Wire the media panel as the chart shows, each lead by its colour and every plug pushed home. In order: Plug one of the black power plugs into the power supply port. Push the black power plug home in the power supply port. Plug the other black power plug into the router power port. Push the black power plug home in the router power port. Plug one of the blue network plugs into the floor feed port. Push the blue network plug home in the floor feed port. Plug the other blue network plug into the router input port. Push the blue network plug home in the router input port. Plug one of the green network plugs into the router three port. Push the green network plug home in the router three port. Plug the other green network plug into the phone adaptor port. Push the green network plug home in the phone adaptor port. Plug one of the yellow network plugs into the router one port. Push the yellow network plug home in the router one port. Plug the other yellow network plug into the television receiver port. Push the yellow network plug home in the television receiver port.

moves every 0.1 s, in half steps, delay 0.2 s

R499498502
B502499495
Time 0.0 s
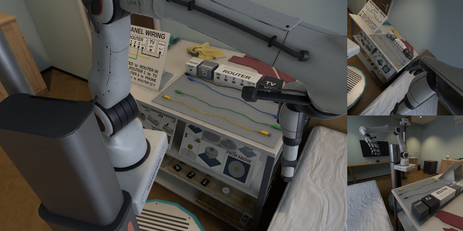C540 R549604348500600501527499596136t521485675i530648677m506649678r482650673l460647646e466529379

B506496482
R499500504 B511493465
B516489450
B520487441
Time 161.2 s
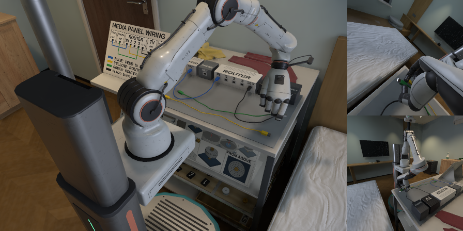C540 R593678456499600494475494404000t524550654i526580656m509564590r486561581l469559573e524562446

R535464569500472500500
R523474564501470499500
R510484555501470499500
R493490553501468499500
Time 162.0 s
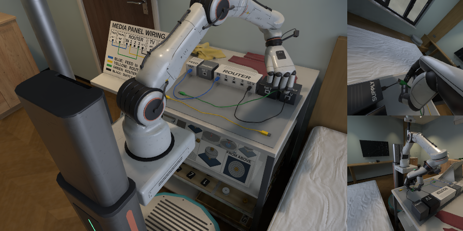C540 R598668483501600493520493402000t524550654i526580657m509564589r486561580l469560572e516562455

R443498551501466499500
R439504547500468500500
R434512546500470500500
R432522546501470501500
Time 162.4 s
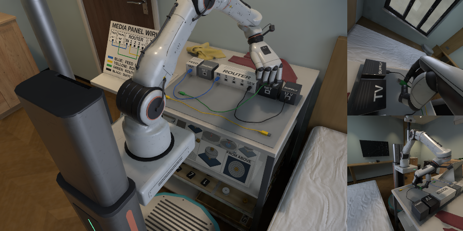C540 R587668495504600494545493411000t524550654i526580657m509564589r486561580l469560572e506555457

R433528545501470501500
R438534541501470501500
R444540538501470501500
R455548532501476499500
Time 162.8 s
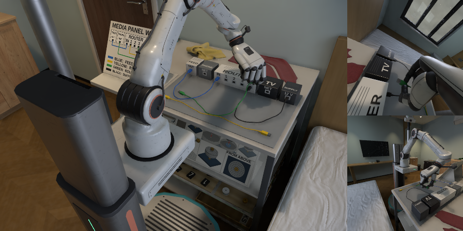C540 R572673506505600495564493424000t524550654i526580657m509564589r486561580l469560572e498553460

R469550526503482497500
R481542515501488499500
R489530506503492500500
R494516503503494500500
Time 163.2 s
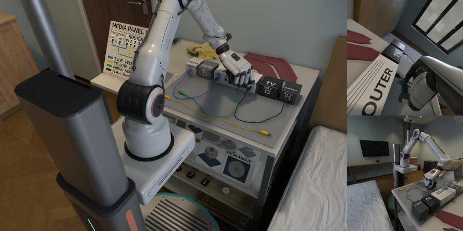C540 R563684513507600496576492436000t524550654i526580657m509564589r486561580l469560572e495555464

R499504499
hold
hold
hold
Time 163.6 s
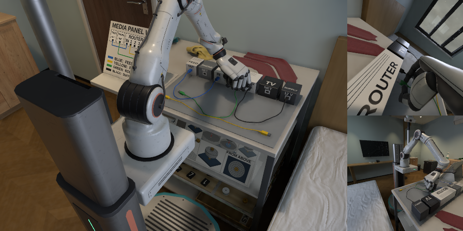C540 R562687514507600497578492438000t524550654i526580657m509564589r486561580l469560572e494556465

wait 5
R500498497
hold
hold
R504498501
R507498504
R507500504
